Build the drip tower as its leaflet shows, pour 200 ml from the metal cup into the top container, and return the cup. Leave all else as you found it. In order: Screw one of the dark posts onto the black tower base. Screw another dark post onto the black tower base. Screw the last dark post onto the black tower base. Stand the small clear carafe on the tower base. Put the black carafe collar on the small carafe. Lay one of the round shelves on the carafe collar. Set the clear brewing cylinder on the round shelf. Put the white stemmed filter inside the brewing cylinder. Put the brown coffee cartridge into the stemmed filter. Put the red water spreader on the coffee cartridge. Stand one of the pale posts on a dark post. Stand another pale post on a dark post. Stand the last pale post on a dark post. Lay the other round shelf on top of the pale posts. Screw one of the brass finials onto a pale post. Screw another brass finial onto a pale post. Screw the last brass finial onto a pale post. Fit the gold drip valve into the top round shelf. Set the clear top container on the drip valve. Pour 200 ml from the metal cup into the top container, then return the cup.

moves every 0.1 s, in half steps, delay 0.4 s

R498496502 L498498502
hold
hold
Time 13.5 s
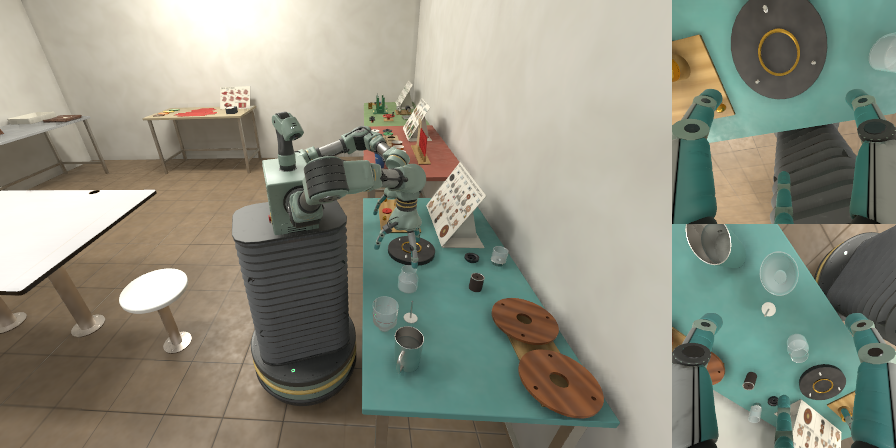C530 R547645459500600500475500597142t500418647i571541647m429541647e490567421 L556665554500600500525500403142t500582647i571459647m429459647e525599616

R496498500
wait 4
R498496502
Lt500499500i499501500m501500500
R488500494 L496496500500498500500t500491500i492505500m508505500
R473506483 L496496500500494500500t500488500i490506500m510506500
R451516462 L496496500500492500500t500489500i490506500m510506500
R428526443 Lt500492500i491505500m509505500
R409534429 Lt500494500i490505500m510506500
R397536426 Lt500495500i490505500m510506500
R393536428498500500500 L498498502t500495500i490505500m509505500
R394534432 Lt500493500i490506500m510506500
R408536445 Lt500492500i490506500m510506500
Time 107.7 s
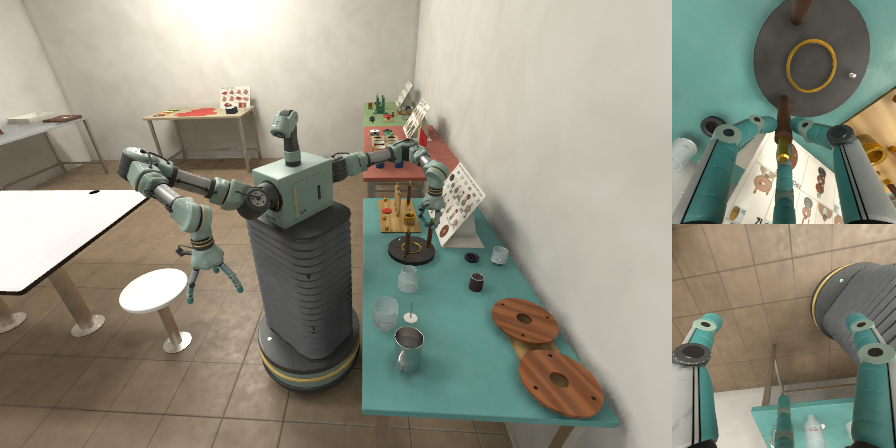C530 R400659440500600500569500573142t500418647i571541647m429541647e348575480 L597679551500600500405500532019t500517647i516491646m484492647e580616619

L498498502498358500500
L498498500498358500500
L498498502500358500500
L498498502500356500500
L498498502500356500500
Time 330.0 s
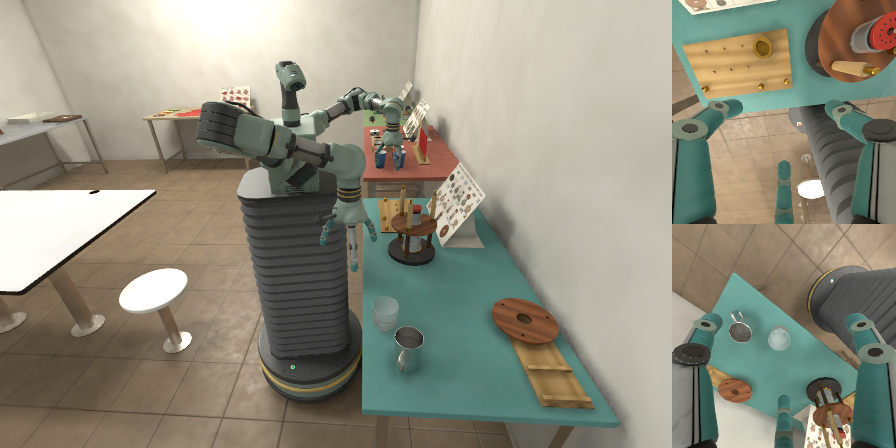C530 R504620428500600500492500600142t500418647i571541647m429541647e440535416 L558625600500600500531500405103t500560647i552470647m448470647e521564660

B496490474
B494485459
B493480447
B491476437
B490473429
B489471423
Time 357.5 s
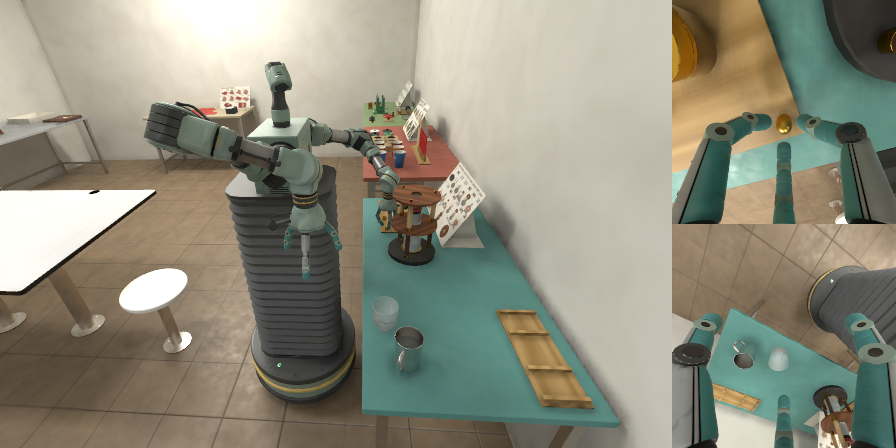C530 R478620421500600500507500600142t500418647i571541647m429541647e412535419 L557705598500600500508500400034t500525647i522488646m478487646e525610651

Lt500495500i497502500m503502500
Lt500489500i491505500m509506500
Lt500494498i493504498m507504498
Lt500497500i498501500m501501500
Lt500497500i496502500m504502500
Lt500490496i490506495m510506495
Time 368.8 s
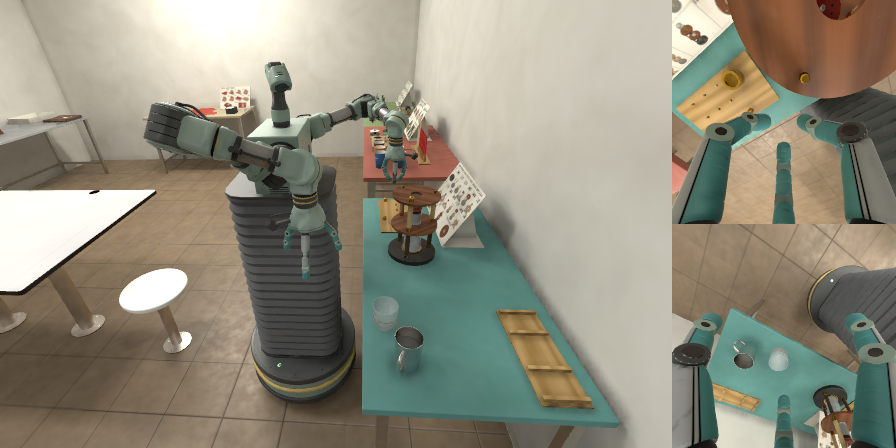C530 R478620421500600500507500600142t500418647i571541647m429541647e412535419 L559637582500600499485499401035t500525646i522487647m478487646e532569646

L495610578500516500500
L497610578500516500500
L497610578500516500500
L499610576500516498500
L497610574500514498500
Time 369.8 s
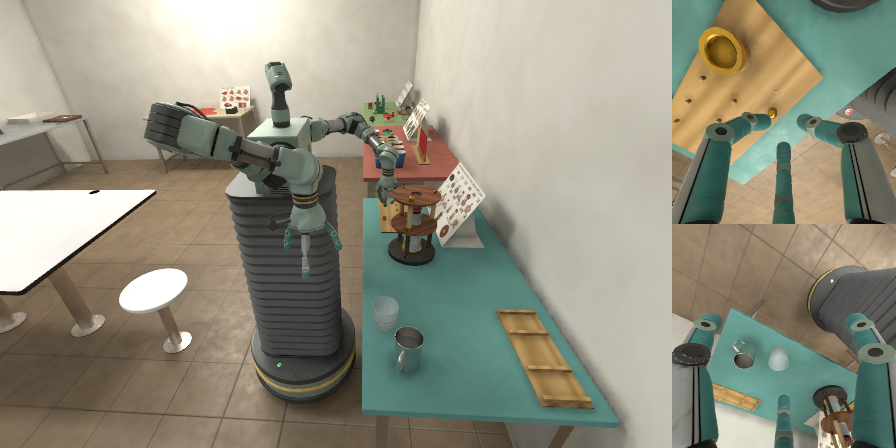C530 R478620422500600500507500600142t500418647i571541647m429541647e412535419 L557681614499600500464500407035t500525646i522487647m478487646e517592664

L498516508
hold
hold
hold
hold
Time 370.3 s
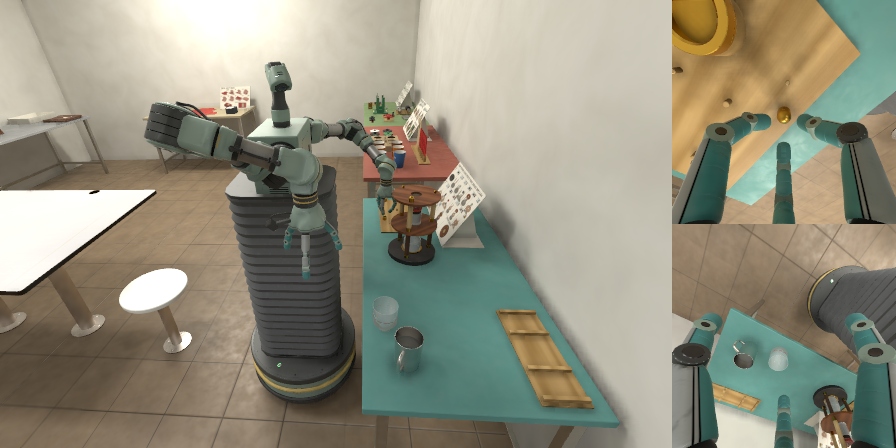C530 R478620422500600500507500600142t500418647i571541647m429541647e412535419 L557699624499600500457499410035t500525646i522487647m478487646e515600665

hold
L500498498
hold
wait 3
L498510500
L498522500500500498500
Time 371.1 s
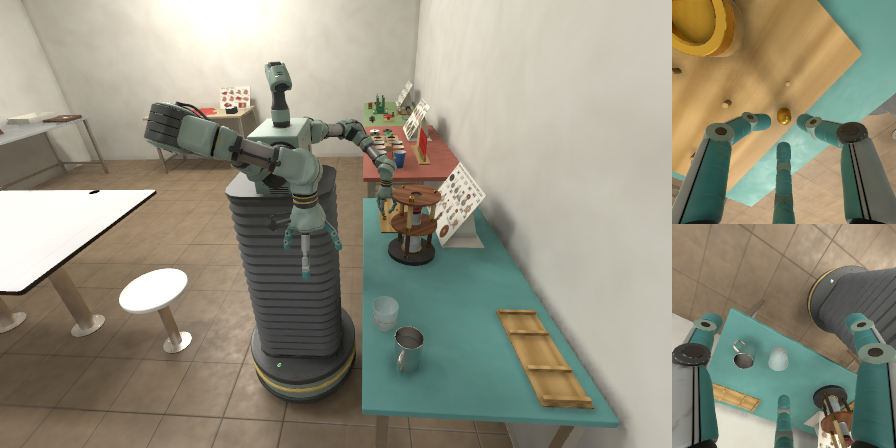C530 R478620422500600500507500600142t500418647i571541647m429541647e412535419 L557699624499600500457500410035t500525646i522487647m478487646e515601664

L498532500
L500532500
L498530500
L500524500
hold
hold
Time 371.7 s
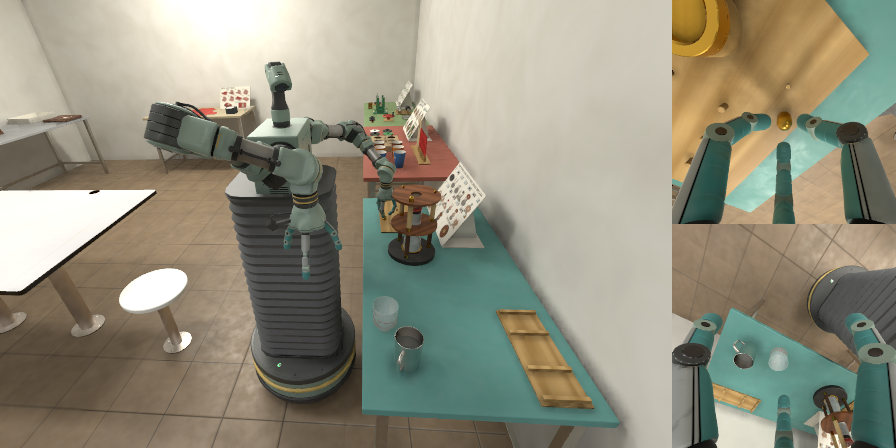C530 R478620422500600500507500600142t500418647i571541647m429541647e412535419 L557703624500600500457500410035t500525646i522487647m478487646e515603664

hold
Lt500496500i496502500m503502500
Lt500489500i490506500m509506500
Lt500495498i493505497m506504498
Lt500498500i498502500m501501500
Lt500496500i497502500m504502500
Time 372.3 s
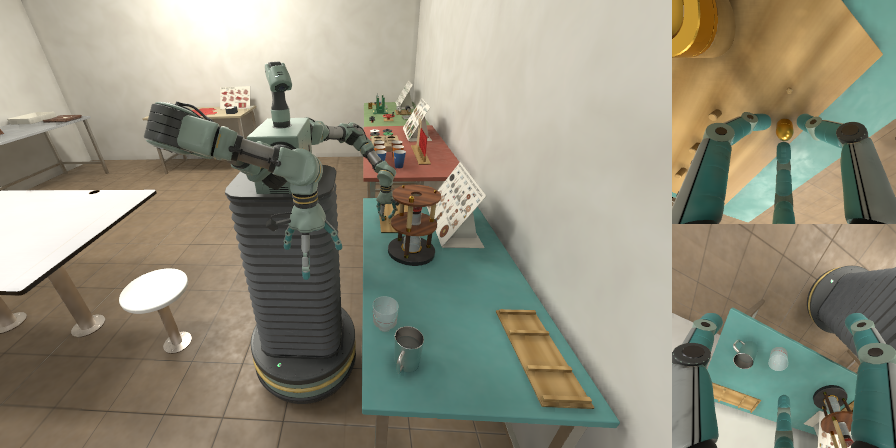C530 R478620422500600500507500600142t500418647i571541647m429541647e412535419 L557707624500600500457500410035t500525646i522487647m478487646e516605662

L498498500t500498501m502501501
Lt500496501
Lt500496498i494503497m505503497
Lt500487493i484509490m516509490
Lt500484491i480512486m520512487
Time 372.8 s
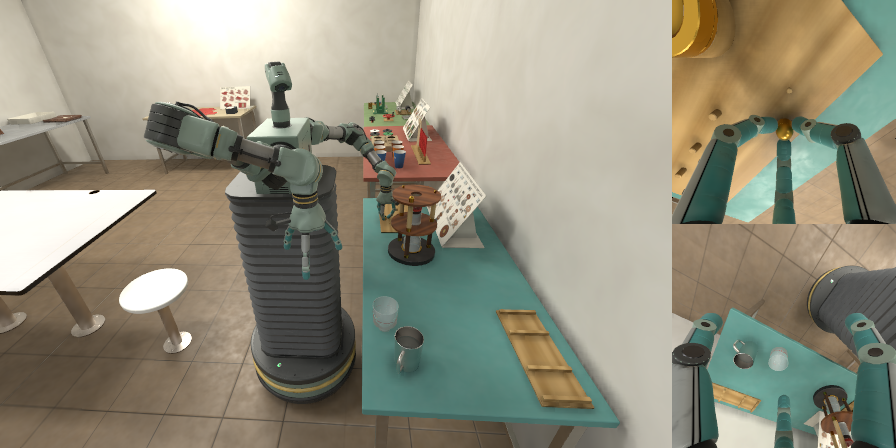C530 R478620422500600500507500600142t500418647i571541647m429541647e412535419 L557707624500600500457500410021t500519646i515491646m484491646e516605662

Lt500489494i486509491m514509492
Lt500489494i485509491m514509492
Lt500488494m515509491
hold
Li484510490m516510491
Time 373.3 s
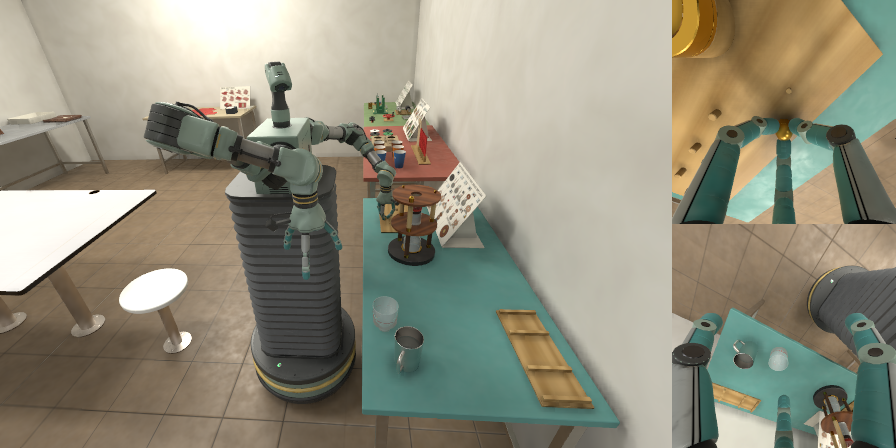C530 R478620422500600500507500600142t500418647i571541647m429541647e412535419 L557707624500600500457500410014t500515646i512493646m487492645e516606662

hold
Lt500487493
L498488500
L498472500
L504450494
L511428484
L523410467
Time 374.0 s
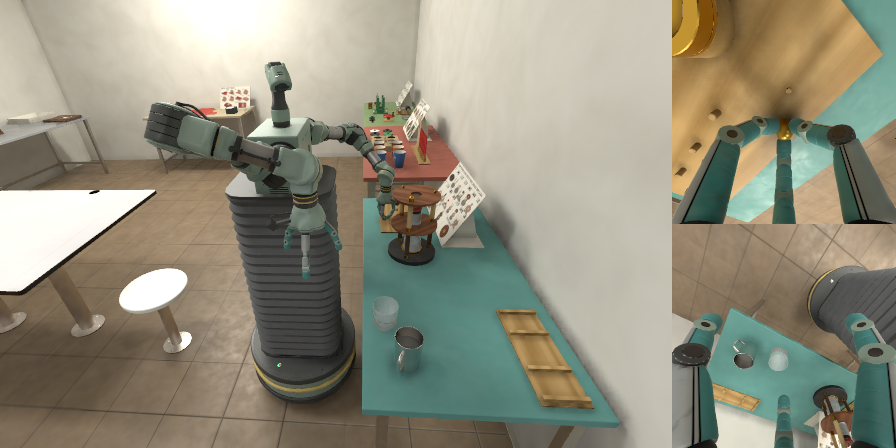C530 R478620422500600500507500600142t500418647i571541647m429541647e412535419 L557707624500600500457500410014t500515646i513493646m487492645e516606662

L532396453e529446485
L538388445
L542386440
L542386438
L542386438
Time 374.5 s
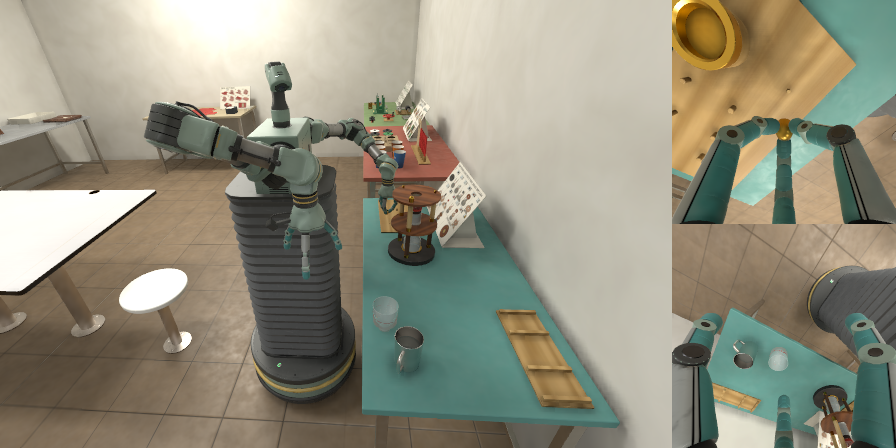C530 R478620422500600500507500600142t500418647i571541647m429541647e412535419 L560695620500600500457500410014t500515646i512493646m487492646e516600663

L542386438
L542386438
L542386436
L540386437
L540386435
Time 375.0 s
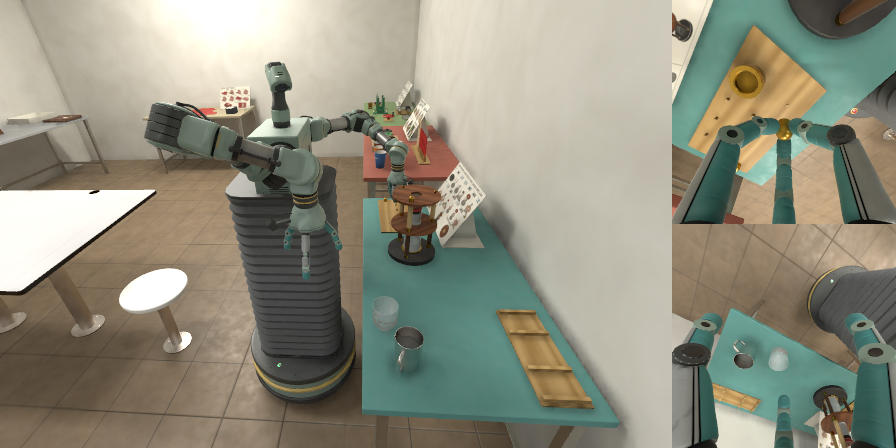C530 R478620422500600500507500600142t500418647i571541647m429541647e412535419 L569671608500600500457500410014t500515646i512493646m487492646e524588658

L540388435
L540392431
L539396427
L541404418
L543414408
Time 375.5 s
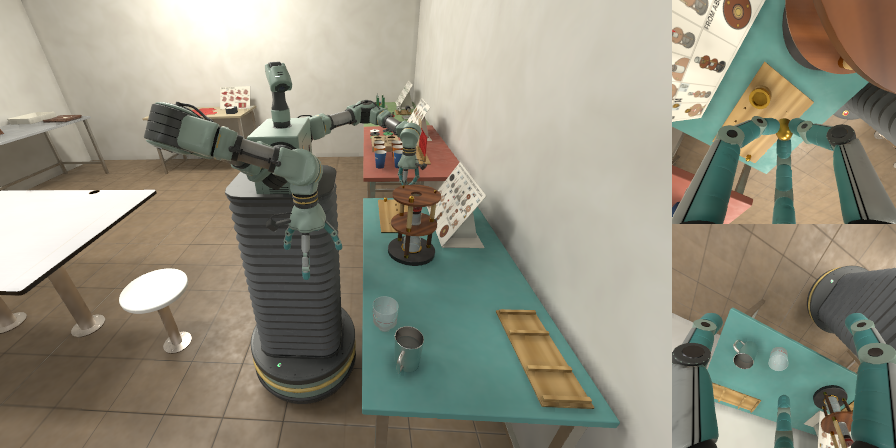C530 R478620422500600500507500600142t500418647i571541647m429541647e412535419 L578648594500600500457500410014t500515646i512493646m487492646e532576648

L544430398
L546450390i485510491
L544476386
L540504387
L533524405
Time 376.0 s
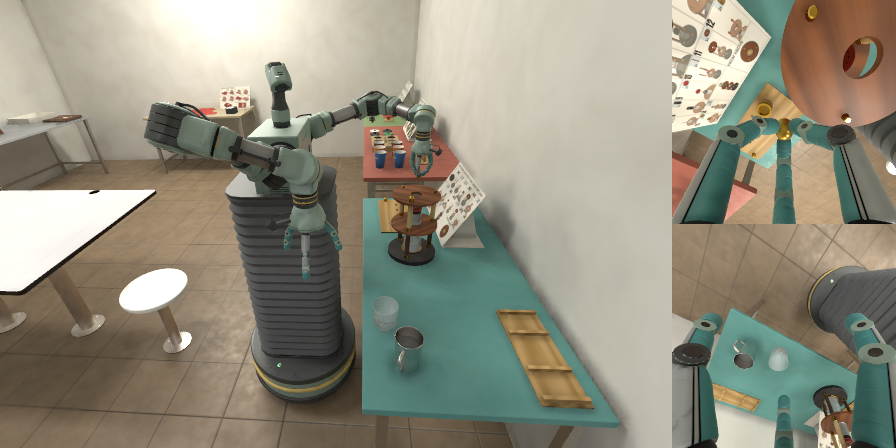C530 R478620421500600500507500600142t500418647i571541647m429541647e412535419 L587628577500600500457500410014t500515646i512493646m487492646e539564632

L522536433t500485493i483511489m517511489
L511532464t500484491i480512487m519512487
Lt500488494i485510491m515510491
hold
Li486509491
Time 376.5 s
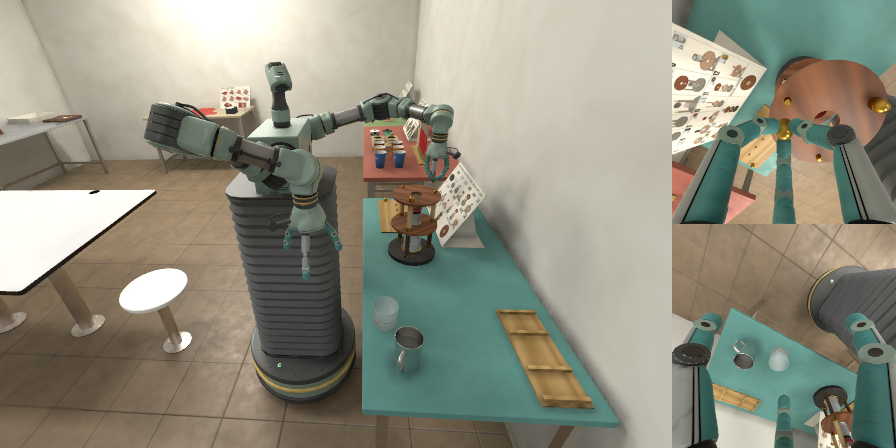C530 R478620421500600500507500600142t500418647i571541647m429541647e412535419 L596626554499600500457500410014t500515646i513493646m487492646e546563606

L498498502
hold
hold
hold
hold
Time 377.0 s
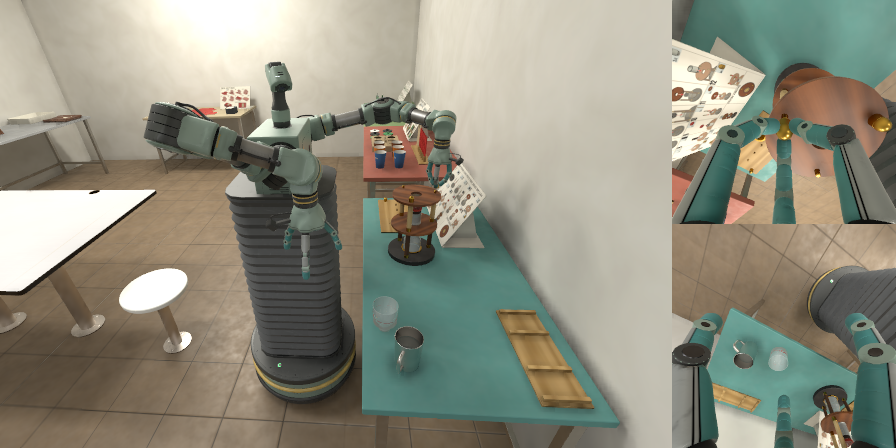C530 R478620422500600500507500600142t500418647i571541647m429541647e412535420 L597630551500600500457500410014t500515646i513493646m487493645e547566601

L496496506
hold
hold
hold
L496498502
hold
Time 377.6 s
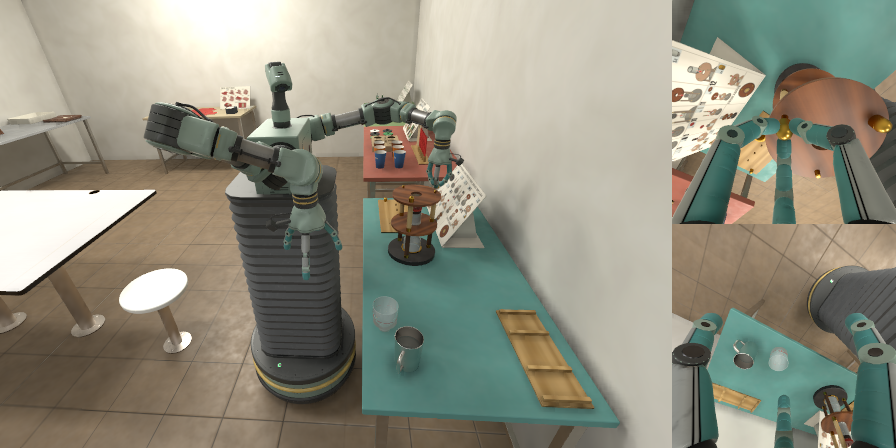C530 R478620421500600500507500600142t500418647i571541647m429541647e412535420 L597630551500600500457500410014t500515646i513493646m487493645e547566601

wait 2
L496502504
L496506502
L496510502
L498510502
L498510502
L498508502
L498508502
